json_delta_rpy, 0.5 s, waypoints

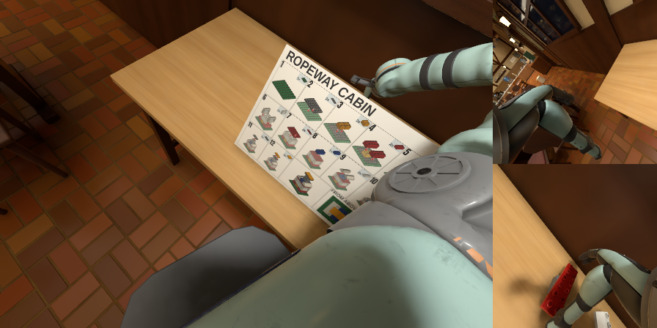R 371 -673 751, 1 -2 -100, 44 -90 2, 81, tips 13 -21 98, 18 100 97, 3 101 98. L 468 3 1179, 0 0 -100, -100 0 0, 81, tips 13 10 103, 18 -89 104, 3 -90 105. Base. Head -30 55. Camera 157 -38 1275, 32 -29 -90, -49 -87 10

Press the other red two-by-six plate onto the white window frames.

{"right": {"position": {"x": -1.3, "y": -1.5, "z": -11.8}, "rotation": {"roll": 0.0, "pitch": 0.0, "yaw": 0.1}, "thumb": {"thumb_x": 0.0, "thumb_y": 2.2, "thumb_z": 1.1}, "index": {"index_x": 0.0, "index_y": -1.1, "index_z": 1.3}, "middle": {"middle_x": 0.0, "middle_y": -1.4, "middle_z": 1.3}}, "left": {"position": {"x": -0.2, "y": 0.0, "z": 0.1}}, "head": {"pan": 0.1, "tilt": -0.1}}
